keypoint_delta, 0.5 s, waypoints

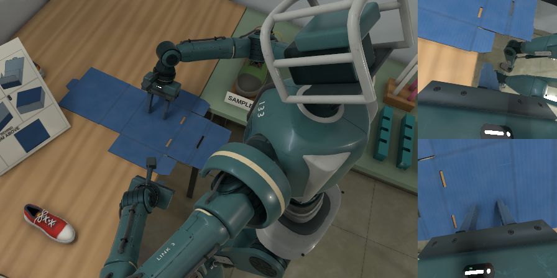R -34 1020 764, -13 94 -32, -93 0 36, 43. L -2 1009 494, 23 76 60, 93 0 -36, 0. Base. Camera 1838, 11 83 55, 99 -13 0

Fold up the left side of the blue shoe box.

R525504490502501499494499501 L501500500 B500500500
